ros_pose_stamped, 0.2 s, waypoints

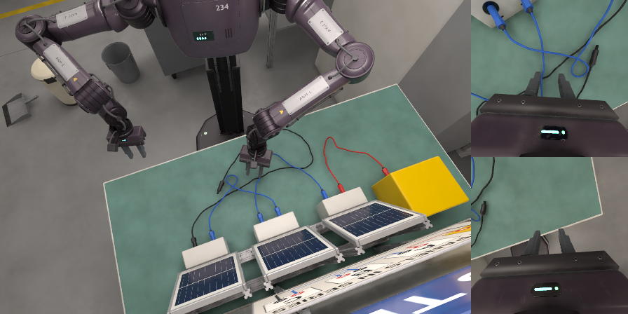R 407 -328 202, 26 0 -97, -1 -100 0, 36. L 482 87 88, 34 -11 -93, -33 -94 -1, 36. Base. Camera 825 44 1092, -38 -2 -92, 8 99 -6
right_pose: {position: {x: 0.4072, y: -0.3275, z: 0.2017}, orientation: {x: -0.992, y: 0.005, z: -0.130, w: 0.000}}
right_gripper: {position: 0.0361}
left_pose: {position: {x: 0.4819, y: 0.0868, z: 0.0875}, orientation: {x: 0.969, y: -0.168, z: 0.179, w: 0.025}}
left_gripper: {position: 0.0358}
base: {forward: 0.0000, left: 0.0000, turn_left: 0.000}

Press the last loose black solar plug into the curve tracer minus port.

right_pose: {position: {x: 0.4072, y: -0.3277, z: 0.2017}, orientation: {x: -0.992, y: 0.005, z: -0.130, w: 0.001}}
left_pose: {position: {x: 0.4777, y: 0.0330, z: 0.0833}, orientation: {x: 0.963, y: -0.199, z: 0.177, w: 0.030}}
